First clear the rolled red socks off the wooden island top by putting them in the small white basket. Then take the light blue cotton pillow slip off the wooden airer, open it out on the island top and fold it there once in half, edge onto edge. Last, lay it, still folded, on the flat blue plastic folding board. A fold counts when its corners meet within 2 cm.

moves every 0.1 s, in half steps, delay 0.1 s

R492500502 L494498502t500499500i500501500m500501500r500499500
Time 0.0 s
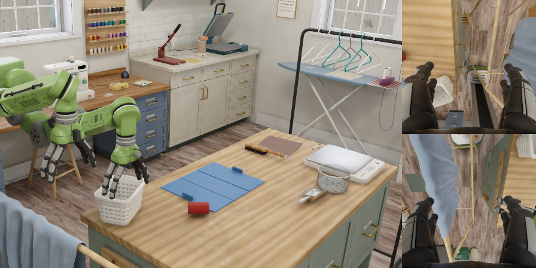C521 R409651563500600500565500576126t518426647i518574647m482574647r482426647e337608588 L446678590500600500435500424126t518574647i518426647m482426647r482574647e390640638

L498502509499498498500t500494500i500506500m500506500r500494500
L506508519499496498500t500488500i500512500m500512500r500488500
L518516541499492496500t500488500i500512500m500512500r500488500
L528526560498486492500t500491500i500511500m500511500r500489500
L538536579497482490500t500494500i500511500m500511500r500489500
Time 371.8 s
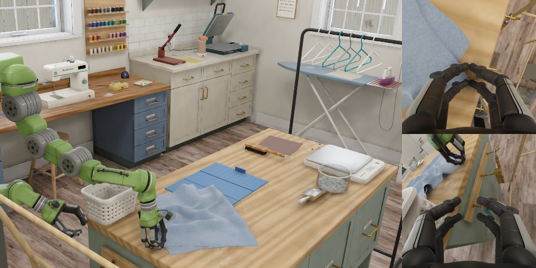C521 R398741625585553499468549419028t519478646i518522647m482522647r482478647e269704612 L470750613520598490454500411000t518506645i518493646m482494646r482507646e389689656

Lt500488496i500518493m500517493r500486494
Lt500476487i500534479m500534480r500469481
L499498498t500466477i500546463m500545464r500457465
L503498495499502498500i500546462m500545464r500456465
L507498490t501467477i500547462
L510498485
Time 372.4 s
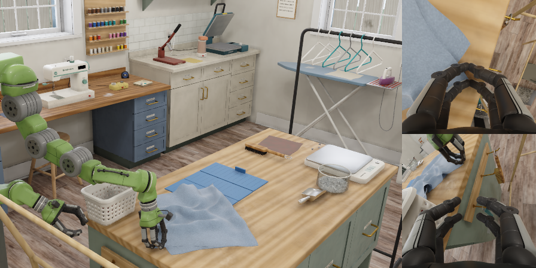C521 R398741625585553499468549419028t519478646i518522647m482522647r482478647e269704612 L470751613520597489453500412000t518503645i518494647m482497645r482506645e390688656

L512496484i500548461m500544463
L512498484500502500500r500455464
L514498483t500468478
L514498483t500467478i500549460m500545463r500454464
L514498485
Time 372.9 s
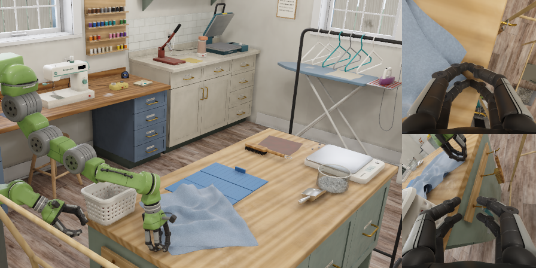C521 R398741625585553499468549419028t519478646i518522647m482522647r482478647e269704612 L474751609520597489452500412000t518503646i518494648m482498646r482506646e395682652

L514498485t500467477
L514498485497502497500i500549459
L515498487496502493500m500545462r500454463
L516498491495500491500
L516496491495500489500
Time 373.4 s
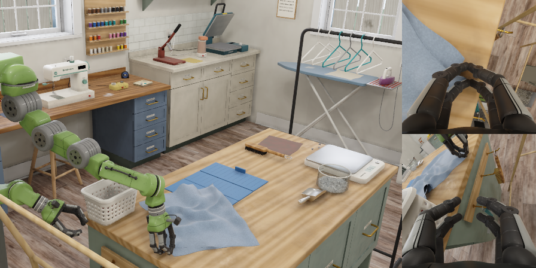C521 R398741625585553499468549419028t519478646i518522647m482522647r482478647e269704612 L479750605522597488452500412000t518502646i518494648m482498646r482507647e398677650

L514498492495500489500
L510498493495500491500
L505498494
hold
hold
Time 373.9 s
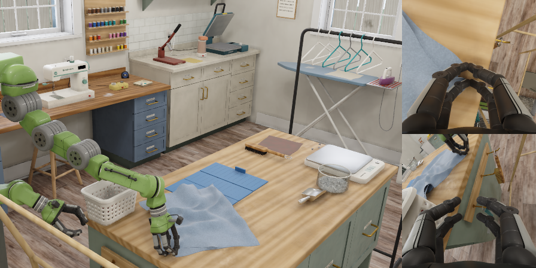C521 R398741625585553499468549419028t519478646i518522647m482522647r482478647e269704612 L483750603528595484452500412000t518502646i518494648m482498646r482507647e398678650

hold
hold
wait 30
L502498499499500496500
L505498496496500495500
L508498493496500493500
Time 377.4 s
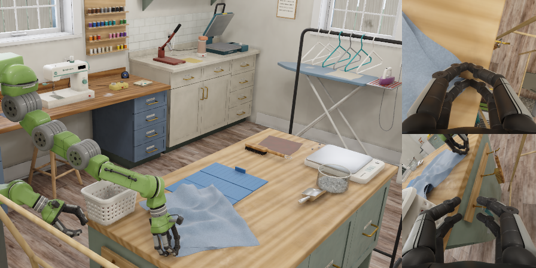C521 R398741625585553499468549419028t519478646i518522647m482522647r482478647e269704612 L484750602530594483452500413000t518502646i518494648m482498646r482506647e398678650

L510498493495500491500
L512498492495500491500
L512498492495500491500
L513498494495500491500
L512498499495498491500
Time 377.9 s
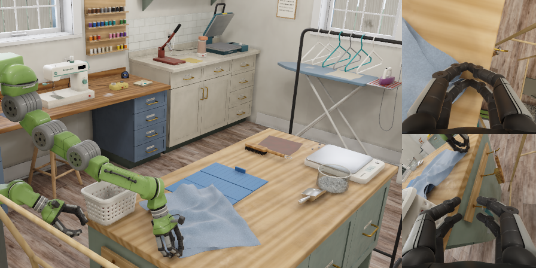C521 R398741625585553499468549419028t519478646i518522647m482522647r482478647e269704612 L488750600536591480452500413000t518502646i518494648m482498646r482507647e398679650

L511498503496498493500
L512498507496498493500
L511498509
L507498508499498496500
hold
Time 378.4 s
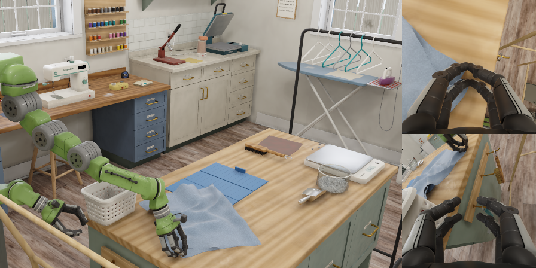C521 R398741625585553499468549419028t519478646i518522647m482522647r482478647e269704612 L491749601541589478453499412000t518502646i518494648m482498646r482507647e398680651

hold
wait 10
R498498501
R498490501e502492499 L498488501e502490499
R498474501e502478499 L498474501e502478499
R496458501e500466500 L498454501e500468500
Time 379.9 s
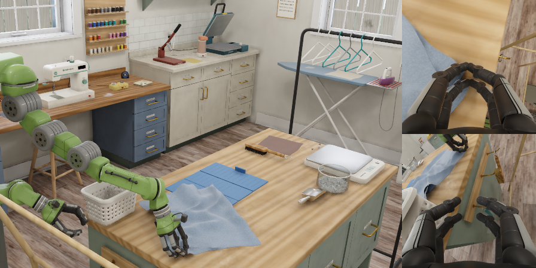C521 R398740625585553499468549419028t519478646i518522647m482522647r482478647e269702612 L491748601541589478453500412000t518502646i518494648m482498647r482506647e398679651

R496452501e502462499 L496452501e500462500
R496458501e502462499 L494456502e500460500
R498460501e502462501 L494458502e502458499
R498460501e502462501 L496458499t500498498i500509495m500504497r500491497e502456499
R498458499e502462499 L496458499t500499499i500506497m500502498r500493498e502458499
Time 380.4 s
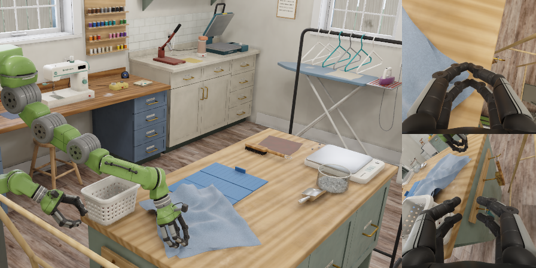C521 R398729625585553499468549419028t519478646i518522647m482522647r482478647e269692612 L491737602541588478453500412000t518502646i518494648m482498647r482507647e398670651

R498462499e502462499 L496460501t500499498i500506496r500493497e502458499
R498466501e502462501 L496464501t501493495i500513493m500511493r500487493e504458499
R496478501e502468501 L496476501t500496497i500508496m500507496r500492496e503460497
Lt500498499i500505498m500504498r500495498
Lt500498499m500504498r500496498
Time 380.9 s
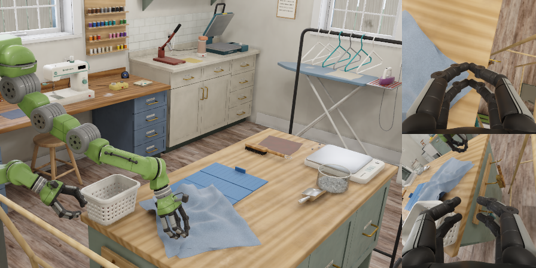C521 R398721625585553499468549419028t519478646i518522647m482522647r482478647e269684612 L491729601541588478453500412000t518505646i518494647m482494646r482506646e398661651

Lt500498499m500504498
Li500504498
Lr500496498
L496494507t500500499i500502498m500502498r500498498
L497488520501496504500t500508500i500493500m500493500r500507500
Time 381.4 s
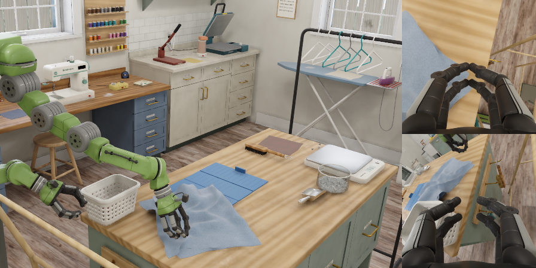C521 R398721625585553499468549419028t519478646i518522647m482522647r482478647e269684612 L492729601541588478453500412000t518506646i518493647m482494646r482506646e398662652

L502480543501492510500t500517500i500484500m500483500r500517500
R498498501 L509468566502486514500t500518501i500481501m500481501r500519501
L511462586503482518500t500512500i500486500
L512456597504482522500t500504500i500494500m500494500r500506500
L510458603504480522500
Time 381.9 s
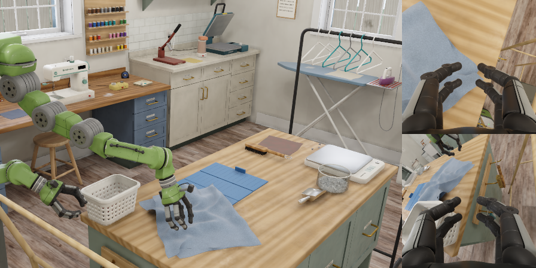C521 R398721625585553499468549419028t519478646i518522647m482522647r482478647e269684612 L494723617533593483463497407033t518525646i518476647m482475647r482525647e403656658

L504462607502478520500
L497472611499478519500t500499500i500501500m500501500r500499500e517480549
L488482614497476518500e509502553
Re502498501 L481490614496476516500e500510556
L481492612496476514500
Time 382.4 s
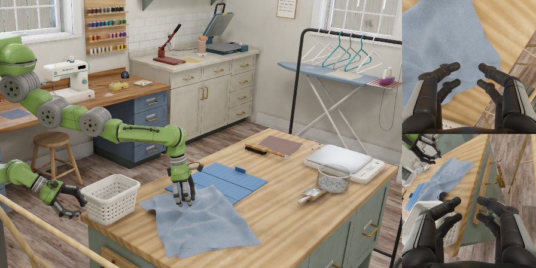C521 R398721625585553499468549419028t519478646i518522647m482522647r482478647e269684612 L495717645520597488483491402032t518524646i518476647m482476646r482524646e406653671

L480494610495476512500t500499500m500501500r500499500
L479496613493474512500
L479496613493474512500
L479498613494476514500
L473506608496478516500
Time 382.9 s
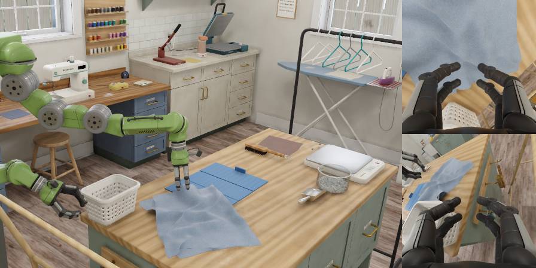C521 R398721625585553499468549419028t519478646i518522647m482522647r482478647e269684612 L491716674512598486506485401031t518523646i518476647m482477646r482523646e405653686

L467518601497478518500
L459536593498480521500e506500548
L451548589499484523500
L451552581500486523500
L455546574500486521500
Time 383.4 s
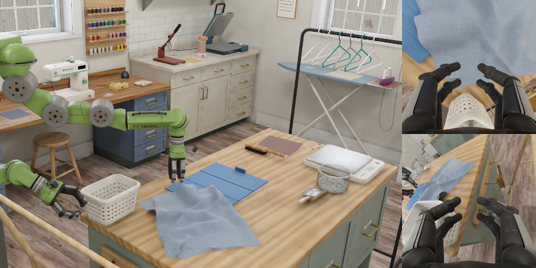C521 R398721625585553499468549419028t519478646i518522647m482522647r482478647e269685612 L481725699497599484526486404031t518523646i518476647m482477646r482523646e407652699

L461540557501488518500
L472526540501492512500
L483512522
L490502507e499512504
L494498500500500500500
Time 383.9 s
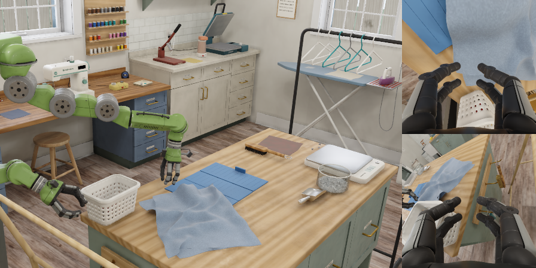C521 R398721625585553499468549419028t519478646i518522647m482522647r482478647e269685612 L475733711487598484534489407031t518523646i518476647m482477646r482523646e410651704

hold
hold
hold
hold
hold
hold
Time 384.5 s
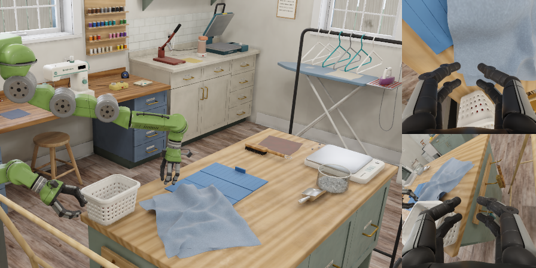C521 R398721625585553499468549419028t519478646i518522647m482522647r482478647e269685612 L475733711487598484535489407031t518523646i518476647m482477646r482523646e410651705

L493496498
hold
hold
L496496499
L495498497e498506499
L488506489502500501500e493520492
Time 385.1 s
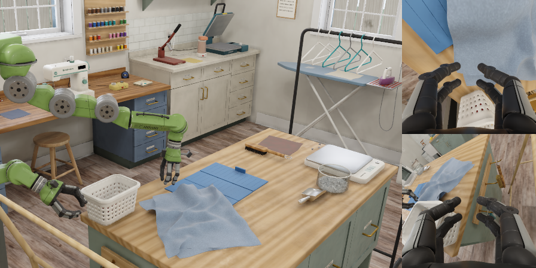C521 R398721625585553499468549419028t519478646i518522647m482522647r482478647e269685612 L475733711487598484535489407031t518523646i518476647m482477646r482523646e410651704

L483516478505500503500
L476528467507502504500
L472536462508502506500
L471540457508500506500
L472536460508500506500
